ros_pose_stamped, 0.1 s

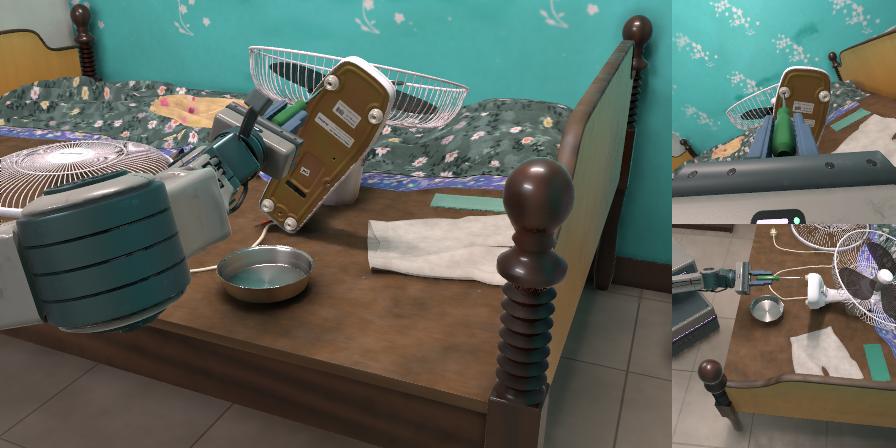R 653 309 758, 69 71 13, 69 -59 -41, 23. Camera 390 -649 1007, 30 87 -39, 94 -33 -2
pose: {position: {x: 0.6531, y: 0.3088, z: 0.7582}, orientation: {x: -0.648, y: -0.124, z: -0.614, w: 0.433}}
gripper: {position: 0.0227}

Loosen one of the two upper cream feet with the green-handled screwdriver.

pose: {position: {x: 0.6541, y: 0.3091, z: 0.7580}, orientation: {x: -0.657, y: 0.007, z: -0.518, w: 0.547}}
gripper: {position: 0.0000}
